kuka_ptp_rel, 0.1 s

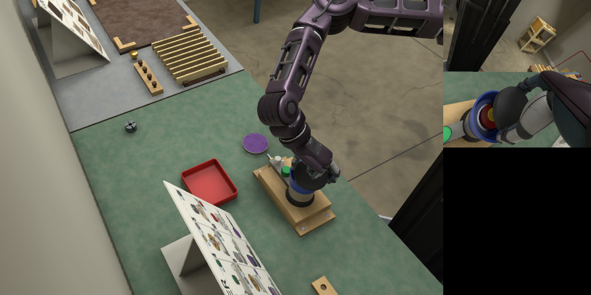R joints 93 46 -113 84 133 -75 -104, 450 -176 162, 0 0 -100, -62 78 0, 70, tips 12 0 105, 20 82 106, 5 82 105, -8 36 47, -18 35 43. Torso joints 795. Base. Camera 873 152 861, -31 -54 -78, -87 50 0

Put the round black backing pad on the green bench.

PTP_REL {A1 0.47, A2 -1.52, A3 -0.36, A4 1.70, A5 -0.51, A6 4.55, A7 5.45}
GRIP(54.6)
